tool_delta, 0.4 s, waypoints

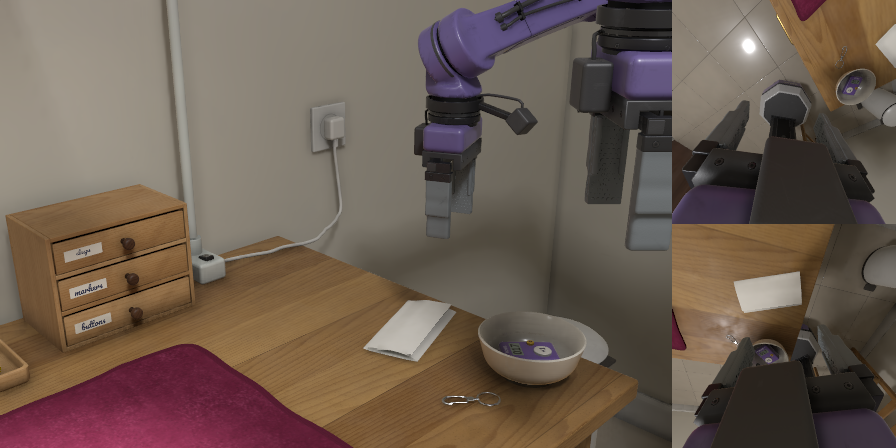R 141 318 903, 0 100 0, 42 0 91, 92. L 220 190 547, 0 100 0, 4 0 100, 94. Camera 478, -1 34 94, 100 1 0

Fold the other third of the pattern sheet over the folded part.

done
